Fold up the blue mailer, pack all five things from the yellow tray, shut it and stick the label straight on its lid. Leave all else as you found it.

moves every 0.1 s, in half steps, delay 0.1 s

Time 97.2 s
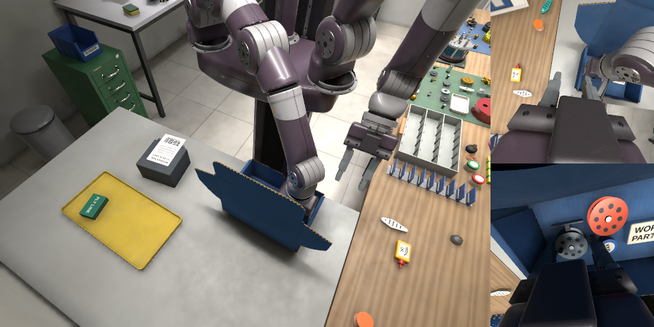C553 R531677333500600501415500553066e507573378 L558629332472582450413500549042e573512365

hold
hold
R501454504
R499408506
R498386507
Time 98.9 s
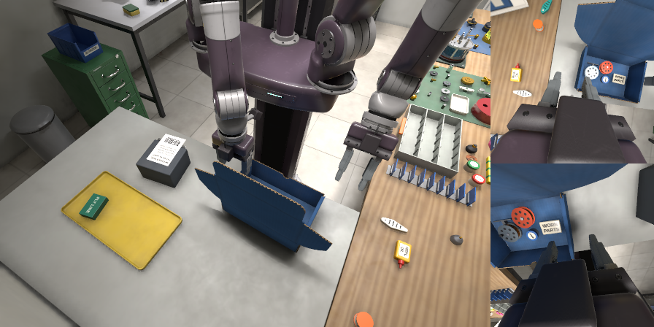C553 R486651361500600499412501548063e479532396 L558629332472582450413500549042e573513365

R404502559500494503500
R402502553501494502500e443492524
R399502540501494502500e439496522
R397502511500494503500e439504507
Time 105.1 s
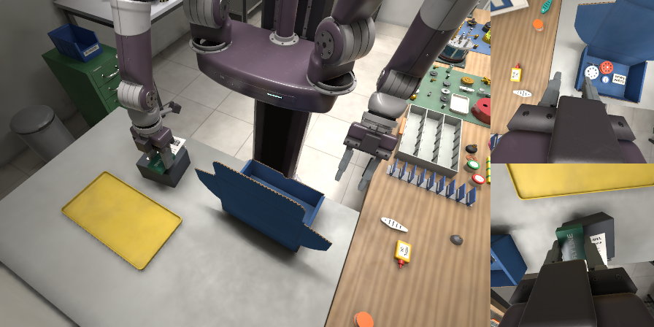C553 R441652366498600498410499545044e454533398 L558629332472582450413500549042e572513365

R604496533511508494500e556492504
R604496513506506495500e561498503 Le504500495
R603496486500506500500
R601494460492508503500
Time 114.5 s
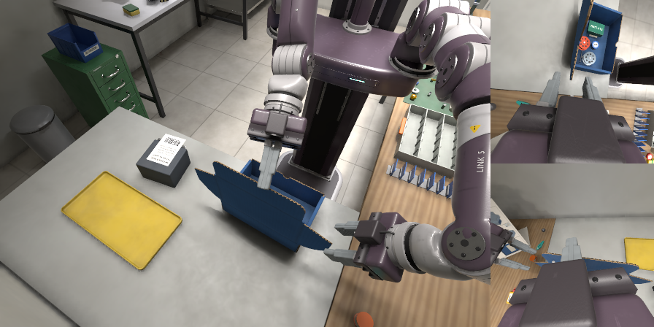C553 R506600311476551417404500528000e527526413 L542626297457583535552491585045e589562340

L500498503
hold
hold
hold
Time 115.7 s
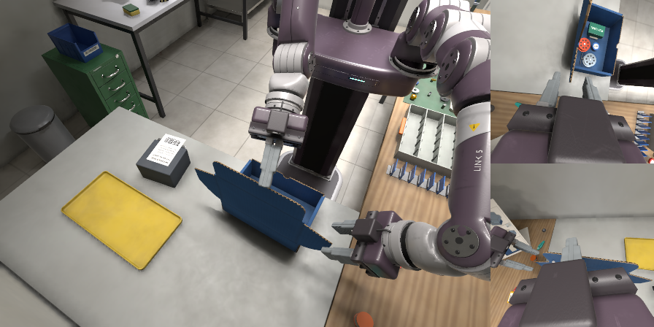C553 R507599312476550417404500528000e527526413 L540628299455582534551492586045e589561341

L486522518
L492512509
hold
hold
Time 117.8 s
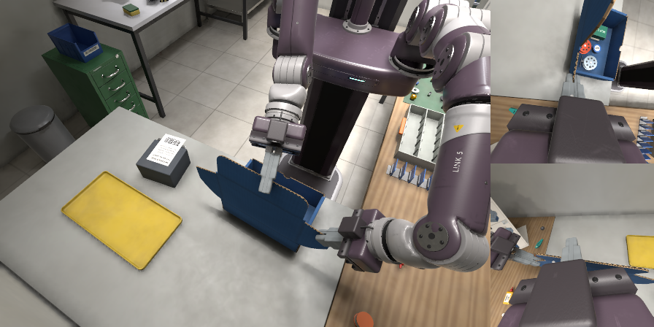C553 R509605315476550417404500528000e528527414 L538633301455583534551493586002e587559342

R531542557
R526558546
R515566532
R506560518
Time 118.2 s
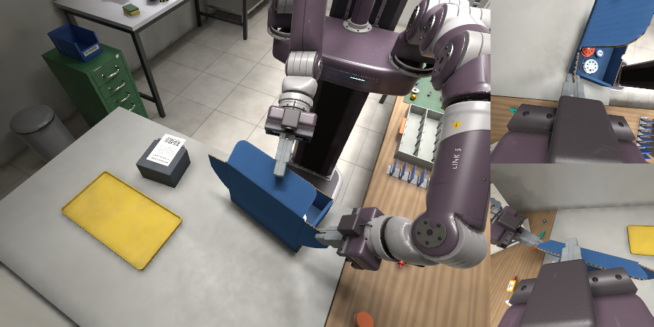C553 R516613326476550417404501528000e531530415 L538633301455583533551493586002e587560342

R501556507
R497550500
R496536498
R497520500
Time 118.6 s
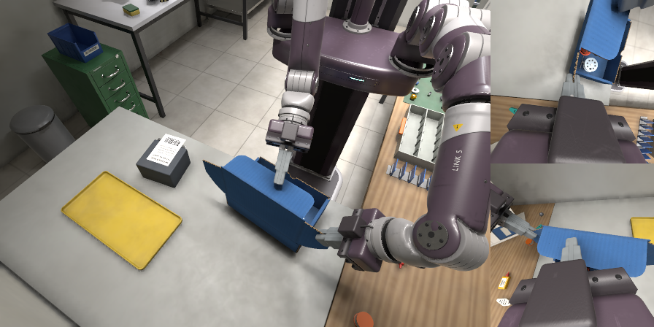C553 R516623326476550417404500528000e531536410 L538633301455583533550493586002e587560342

R502496522
R501478547503498500540
R473478567506496501540
R439490578508496501533
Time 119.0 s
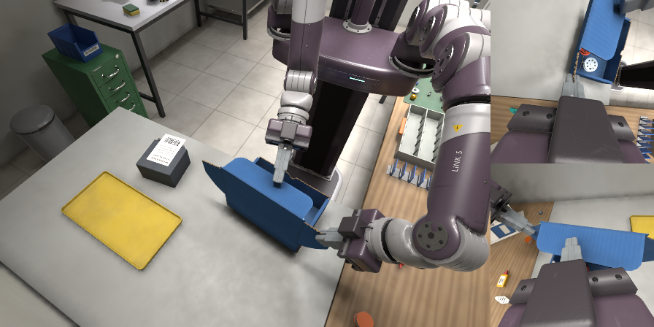C553 R516622330477550417404500527013e531533414 L538633301455583534550492586002e587560342

R423498583508496501500
R418500584510494503500
R415502576511494507500
R415504566513492510500
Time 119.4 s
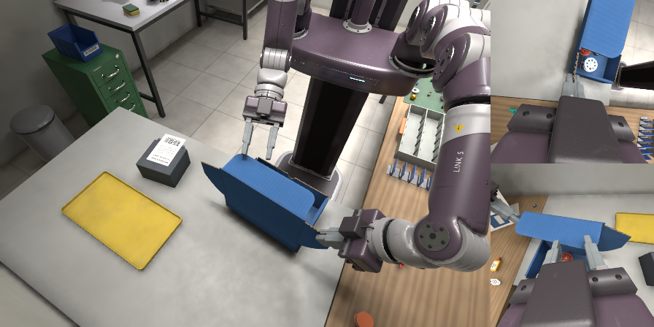C553 R500620349481554418402497521046e519526426 L538633301455582534550492586002e587560342

R424502546518486514500
R432504530524480517500
R434504519522476518500
R433502514521472517500
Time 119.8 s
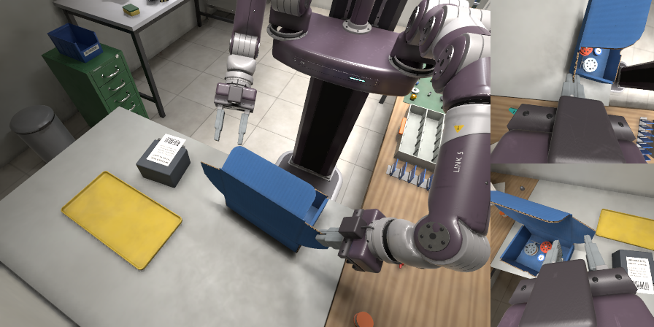C553 R486621357484562423401486510046e513524429 L538633301455582534550492586002e587560342

R438504508518470514500
R446504502514468512500
R461504495515466506500
R475504491517468499500
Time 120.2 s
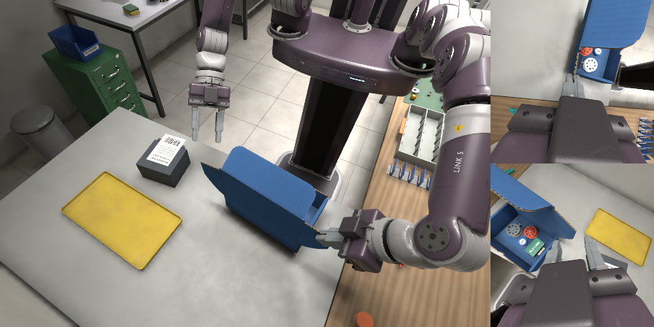C553 R472622358496571430405476481046e499523426 L538633301455582534550492586002e587560342

R486506485519468495500
R491506482518468494500
R495506481517468492500
R498506478517466492500
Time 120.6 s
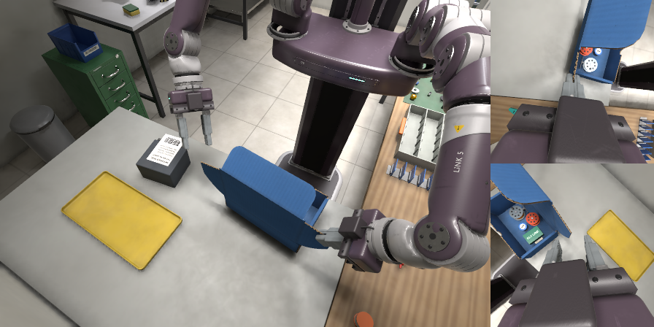C553 R469624354514579441412484456046e491526420 L538633301455582534550492586002e587560342

R498504478515466491500
R498502481514466489500
R496502482514466489500
R497502480513466490500
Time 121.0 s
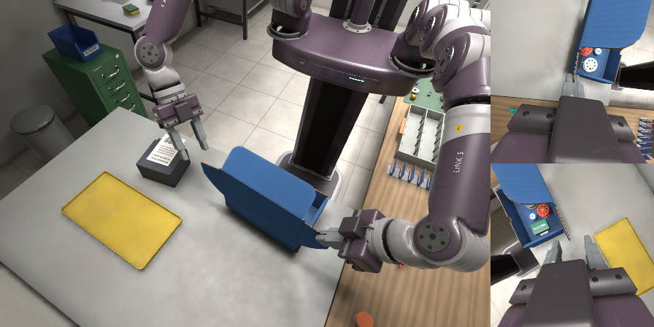C553 R468625349534584457425496434046e486535413 L538633301455582534550492586002e587560342

R498502478511466489500
R500502480509468488500
R501502489504480492500
hold
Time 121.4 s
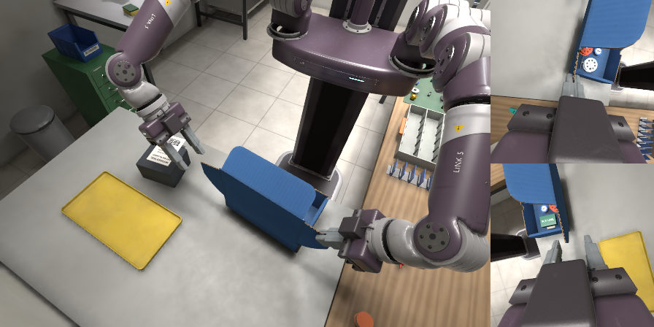C553 R467625345548584473441507419046e482547407 L538633301455583534550492586002e587560342

hold
hold
hold
hold
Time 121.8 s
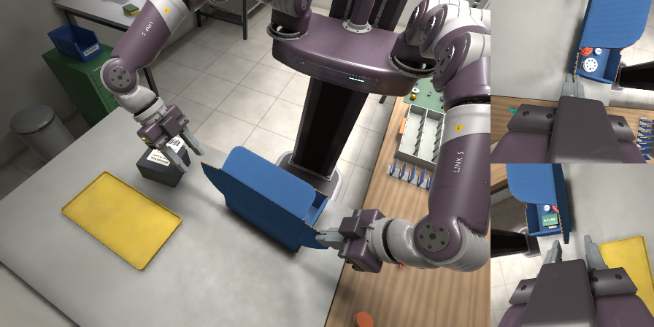C553 R467626345550583474444508418046e481549406 L538633301455583534550492586002e587560342

hold
hold
R501498502
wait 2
R512498519500508500500
R526502533498514501500
R532518521498510501500
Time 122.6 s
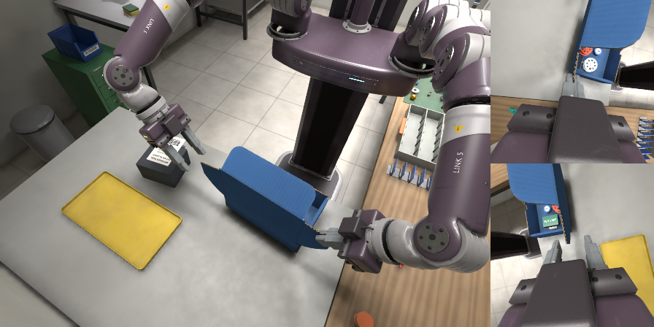C553 R470626348548583471439507421046e483543409 L538633301455583534550492586002e587560342

R530534499
R524536489
R515526491
R509512495
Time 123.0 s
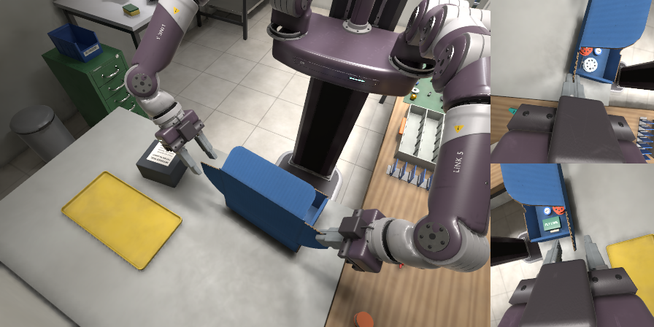C553 R475632346547583471438507422046e484544407 L538633301455582534550492586002e587560342

hold
R502498503
R500498503500500500460
R500500503500500500460
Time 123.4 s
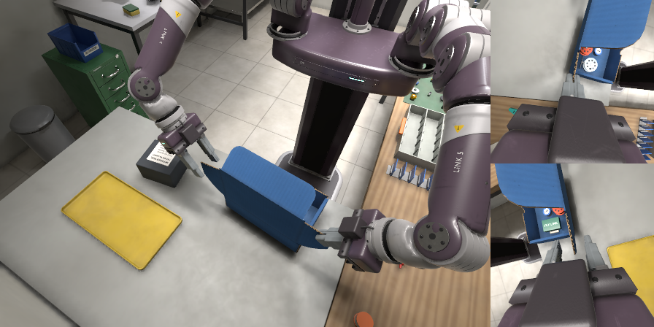C553 R475633346547583471438507422044e485545406 L538633301455583534550492586002e587560342

R500500503500500500469
hold
hold
hold
R505504506497512502500 L502504506496496501500
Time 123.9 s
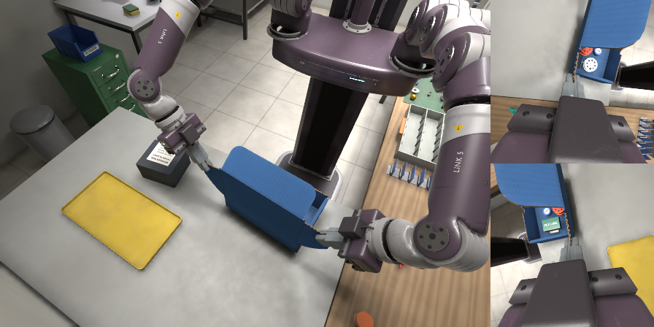C553 R475633346547583471438508422002e484545406 L538633301455583534550492586002e587560342

R511508514494522505500 L507508512491490505500
R516508521492530506500 L512510521490478503500
R518510519494536505500 L511510524492468503500
R518510516495538504500 L511510524494464502500
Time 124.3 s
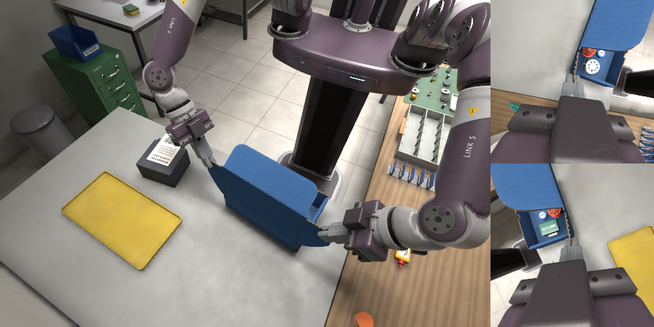C553 R478633349536583457423500436002e488536411 L540633304447582521537501593002e590547346

R518510516497536502500 L511510524496464501500
R519510515497536502500 L510510525496464501500
R522510516497538502500 L509512528497464502500
R522512516497538502500 L508512527497464502500
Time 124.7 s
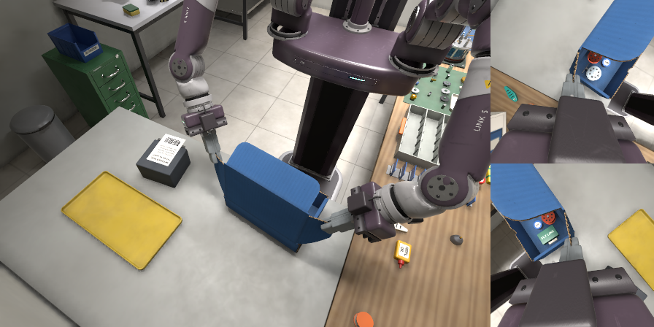C553 R481634352523581445411495456002e492531414 L541633308441580504513505599002e592539350

R523512513498538501500 L505512526497464502500
R523512513498536501500 L504512525500464503500
R524512512497536500500 L502512526500466503500
R524512512499536498500 L502512526500466503500
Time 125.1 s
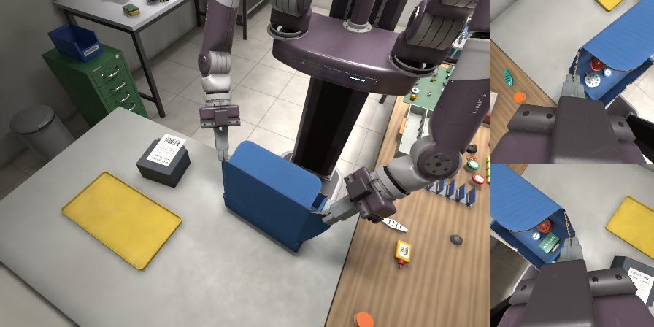C553 R485635355502576435401491487002e502530418 L543634313438576482482509598002e592532358

R527512512499534498500 L504512528500464503500
R526512510498534497500 L504512528501464504500
R526512510498534497500 L501512527501466504500
R525512509496534495500 L500512526502466506500
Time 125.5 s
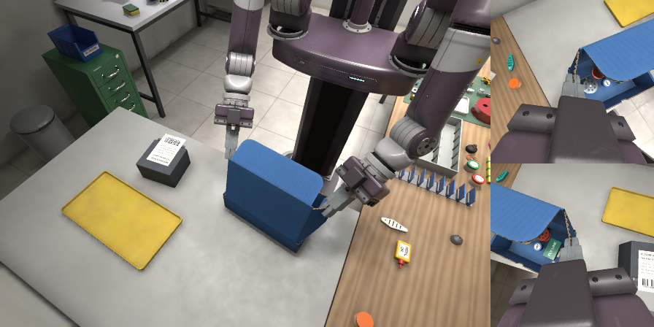C553 R489636356484572432401491514002e512532421 L543635317441572463456509589002e591532366

R525512506495534496500 L500514526502466506500
R524512504494534495500 L498514524502466506500
R522512506494534495500 L497514525503466508500
R522512506494532495500 L497514525503466508500
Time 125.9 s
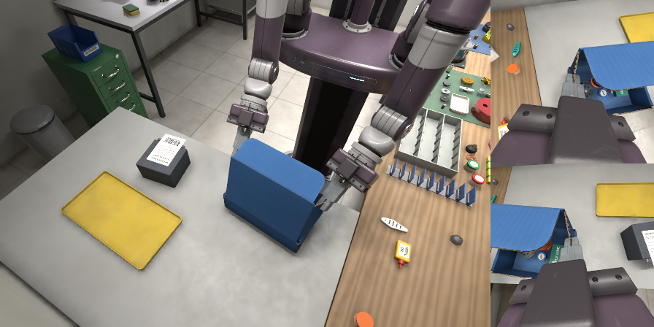C553 R493638357466566433409495541002e520535419 L542637321447566447433506574002e586534372

R522512506491532495500 L497514525503468510500
R522518506486530498500 L498520527498472514500
R522524508481524502500 L501524527491476517500
R521526514478516507500 L507528525486484518500
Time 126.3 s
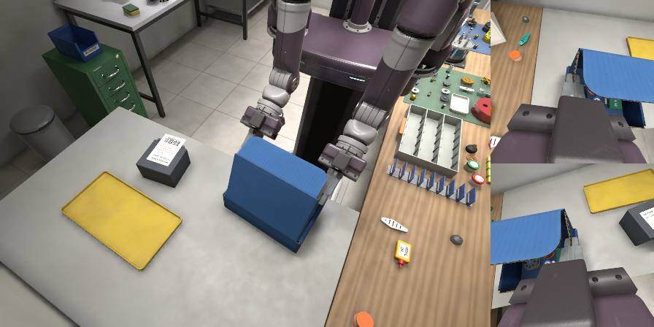C553 R498640358450556434420501560002e528541414 L542639326452555432418500557002e579540376

R518530516477508513500 L510530523482492519500
R515532519475502517500 L512534521476498518500
R513534520475498520500e523590494 L510534520474502518500e444598457
R512534519474498522500 L512536519474504518500
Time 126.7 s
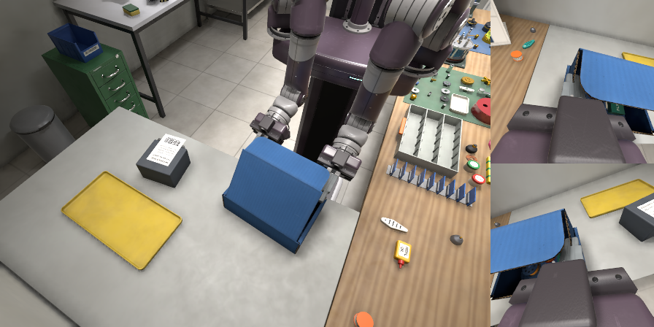C553 R501646361443537427422504563002e533553411 L544644330449537422416498554002e575552376

R508536517476496524500 L509536515472504519500
R509532515474496525500 L510534513471504518500
R508528514477496523500 L509530511472504517500
R498514497485492514500e488556484 L502518503483498511500e488562494
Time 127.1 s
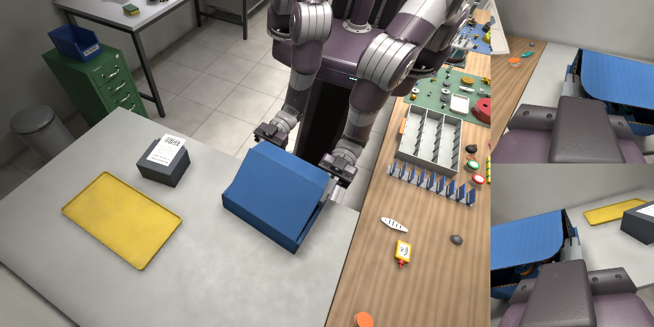C553 R502654364440509420420502560002e538580410 L546652332443508418418498557002e570581371

R486502478495490504500 L494504495494492502500
R478496469500490500500 L486498488500490500500
R479496466500490500500 L485498487500490500500
R480498465498488501500 L486500485498490501500
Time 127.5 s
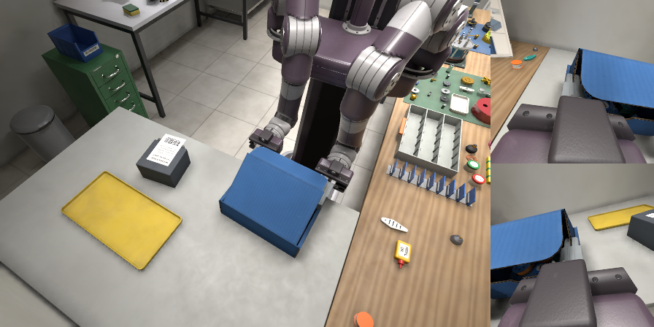C553 R499654359446506416416502555002e532582407 L545653330448506415415499552002e566583371

R481496466498490501500 L487498487498490501500
R488496479 L491498492
R496496495500498503500
L500498503
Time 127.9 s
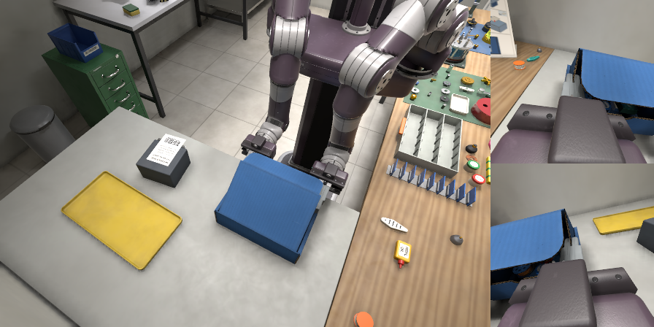C553 R495654354450506413413502550002e525582406 L543653327453505412412499547002e563583373

hold
R503498500500500500526
hold
hold
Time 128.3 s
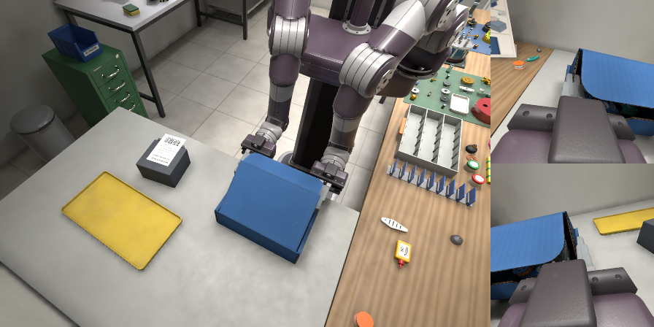C553 R495654354451506413413502550028e525582406 L543653328453505412412499547002e563582373

hold
R505498509
R524496540
R538492572
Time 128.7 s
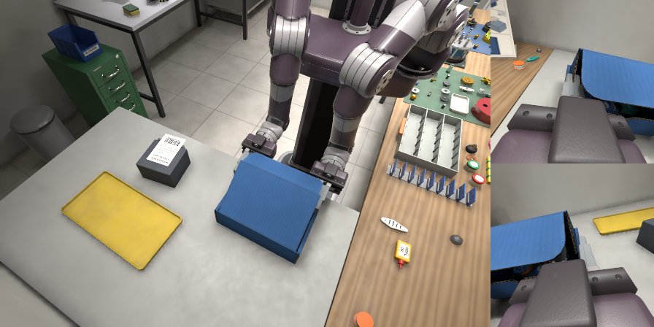C553 R496653355451506413413501550028e525582406 L543653328453505412412499547002e563582373

R526488566e520496502
R506486543e500496497
R492484529500498503500
R492484526504496505500
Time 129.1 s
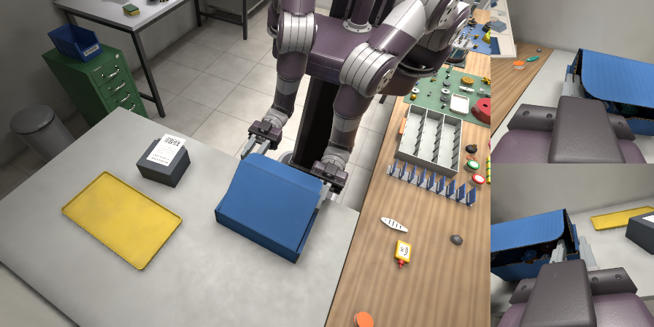C553 R500651367451506413413501549028e529580408 L543653328453505412412499547002e563582373

R494480522511492511500
R499476518520486520500
R501474512523482523500
R503474508524482522500
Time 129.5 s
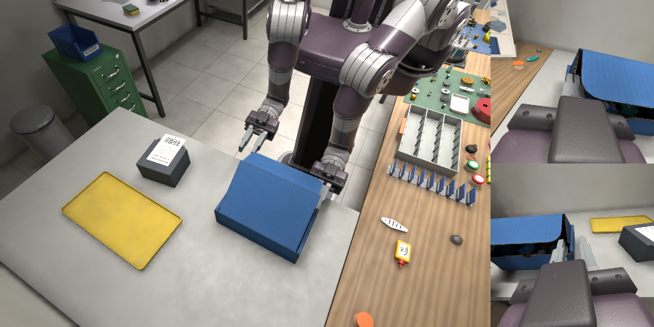C553 R499647371457512410410487541028e523575409 L543653328453505412412499547002e563583373

R506472501524482522500
R509472495523482523500
R511474491522482521500
R511474489523482520500
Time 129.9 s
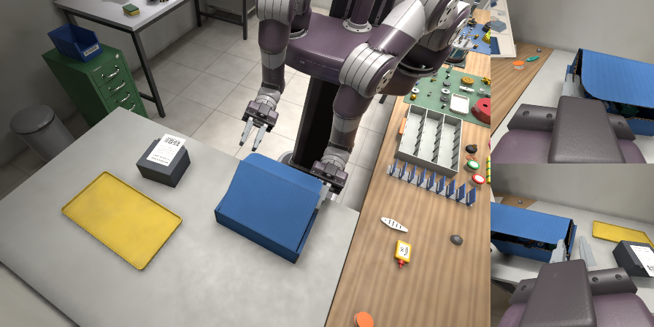C553 R501641370468523408410464523028e516561412 L543653328453505412412499547002e563583373

R511476489524482522500
R513478487524482522530
R513480485524482522500
R515480483524482522500
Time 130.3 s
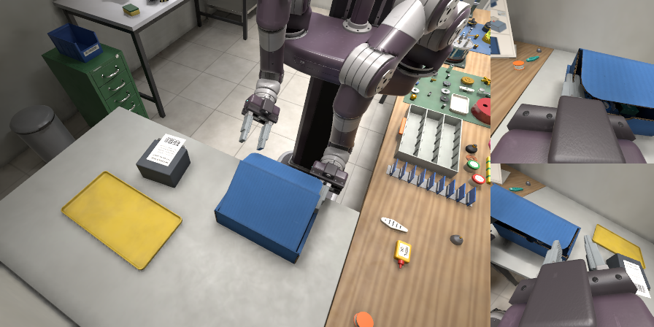C553 R503636367475535410415447503058e516548414 L543653328453505412412499547002e563583373

R516482482524482522500
R519486482524482522500
R520488480523482520500
R520488480525482519500
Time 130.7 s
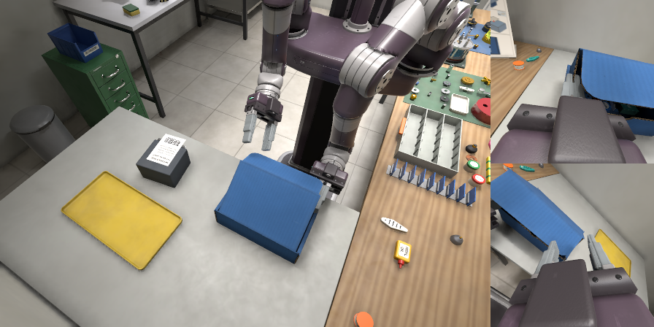C553 R507633363480547414426436482058e519537416 L543653328453505412412499547002e563583373

R520488480526482520500
R521490481524482522500
R518492481524482522500
R518494481524482522500
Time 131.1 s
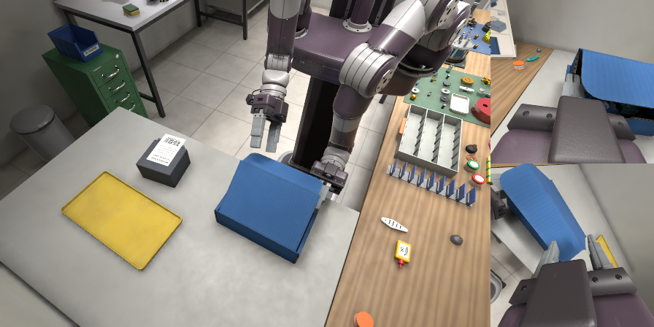C553 R511632358483560422440430460058e524530417 L543653328453505412412499547002e563583373

R518494481524482522500
R518494481523484520500
R518494481523484520500
R519494482524482522500
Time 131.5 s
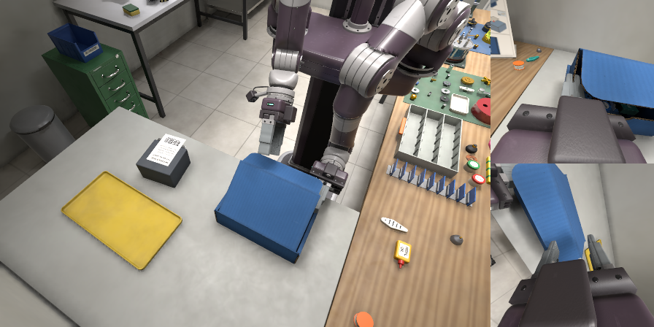C553 R514631354482570431458431441058e528525417 L543653328453505412412499547002e563582373

R519494482524482522500
R520496480525484519500
R523512477519490511500
R523526474511496501500
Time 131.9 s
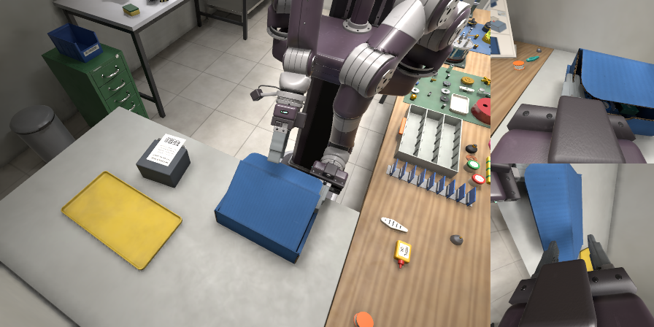C553 R518630350479578441473437427058e531523415 L543653328453505412412499547002e563582373

R516528482
R510520490 L501498502500500500514
R503510498 L500500503
L502502509
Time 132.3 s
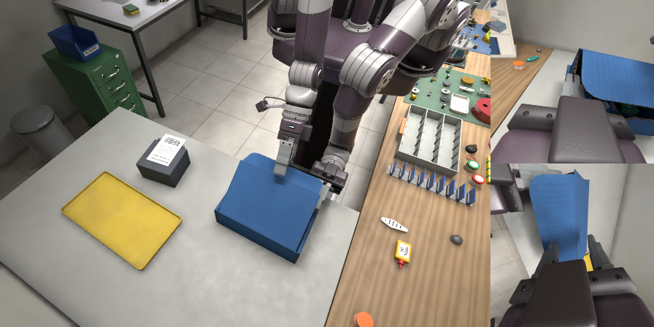C553 R521636346480580444473440424058e533527408 L543653328453506412412499547016e563582374

L522502541
L544502570
L556498545
Re501500502 L554494498500502500500e548502467
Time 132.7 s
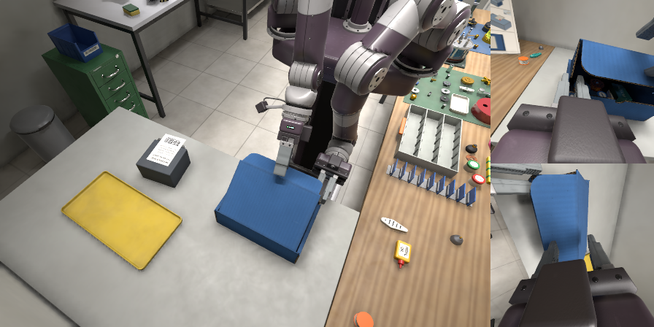C553 R521636346480580443473440425058e533527409 L550654337453506412412499547016e563585378

L530488464508508494500
L499486450516518488500
L478486446519522485500
L471490449521524484500
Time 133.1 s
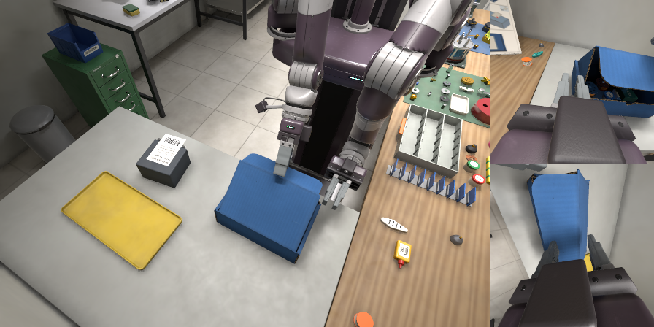C553 R521636346480580443473440425058e533528409 L553652329446515417416500554016e573578367

L464498454522524483500
L464508460521524484500
L473516475511516489500
L487522493
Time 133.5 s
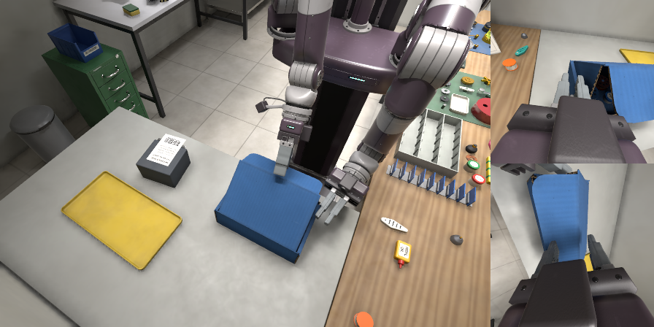C553 R521636346480580443473440425058e533527409 L545654318436533431427501568016e581566358

L494520502
L498518504
L500514503
L500516503
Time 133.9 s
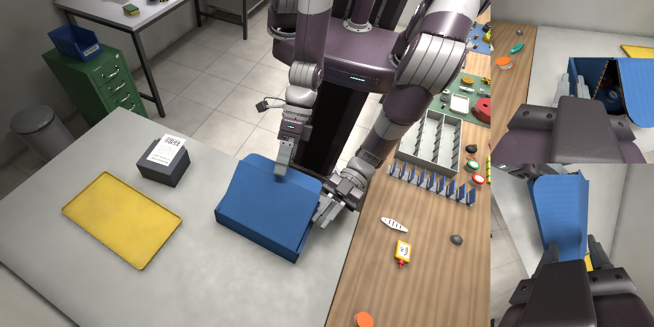C553 R521636346480580443474440425058e533527409 L544656318436532431427501568016e581569357

L500518503503500498500
hold
hold
hold
hold
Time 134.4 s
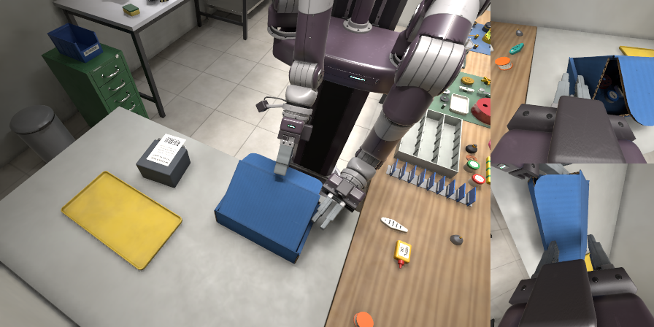C553 R521636346480580443474440425058e533528409 L544656318435531431427500568016e581570357

R498500497
hold
R498500497
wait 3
R494512492504500499500
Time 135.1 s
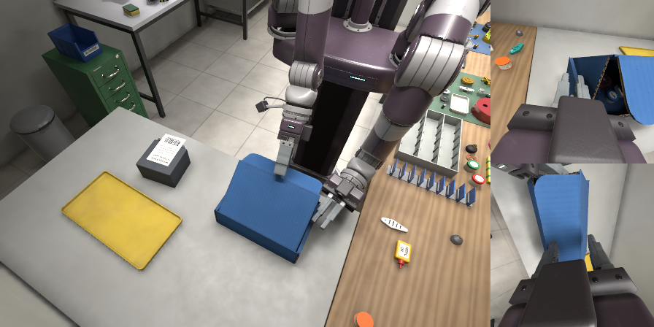C553 R521636346480580443473440425058e533528408 L544656318435531431427500568016e581570357

R491524485508500497500
R490530480510498497500
R490532480512498496500
R490534480512500496500
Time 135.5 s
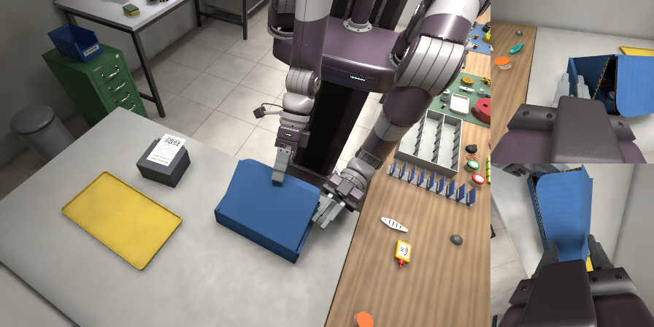C553 R520641343482584448473445421058e530532403 L544656318435531431427500568016e581570357

R489534483508500497500
R493534491504500499500
R498534497
R500532500
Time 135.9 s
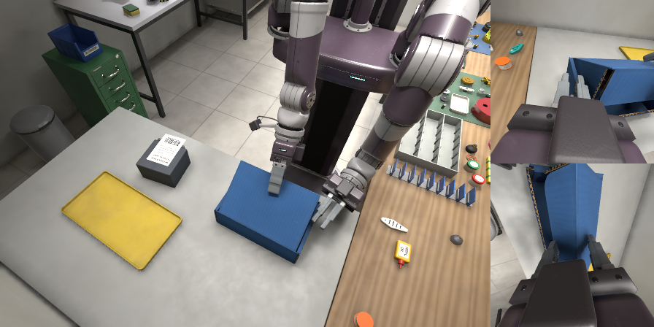C553 R518647341484587453472451418058e529536399 L544656318435531431427500568016e581570357

R502530503
R501520502
R502508503
R510496520
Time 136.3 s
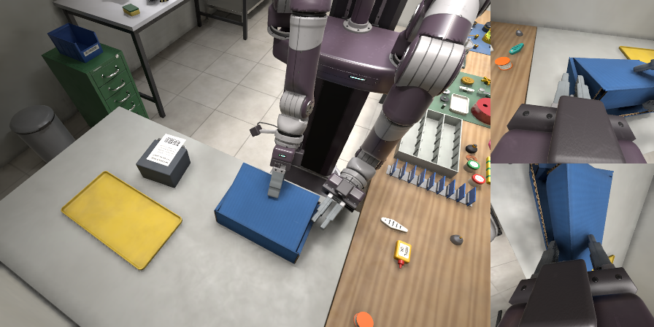C553 R519653342483587453471450418059e530540398 L544656318435531431427500568016e581570357

R520490535
R519498534
R510514520
R506526511
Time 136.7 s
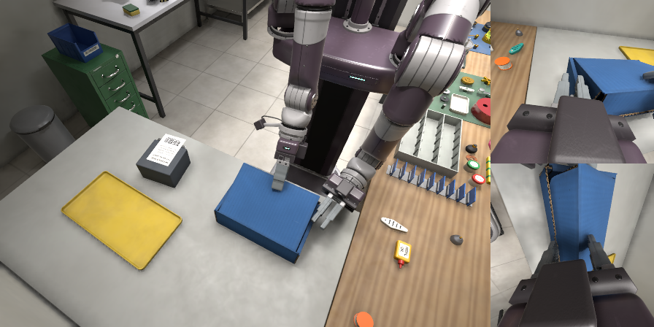C553 R522652347483586453471450418058e532539400 L544656318435531431427500568016e581570357

R503532508
R502536506
R501536502
R499530498
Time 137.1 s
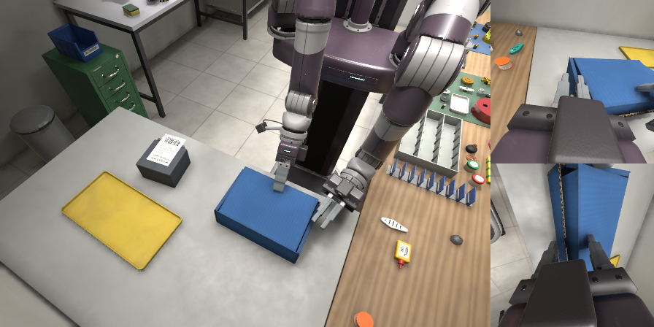C553 R523659349483586453472450418058e533544398 L544656318435531431427500568016e581570357

R497524500
R497518500
R497514500
R497508500
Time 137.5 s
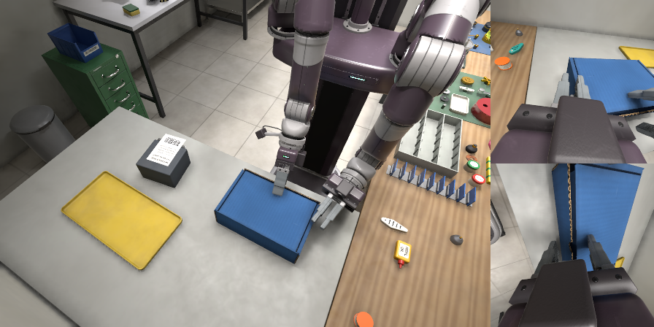C553 R523663349483587453472450418058e532547397 L544656318435531431427500568016e581570357

hold
hold
R497488500 L502502503
R498472501 L504486505
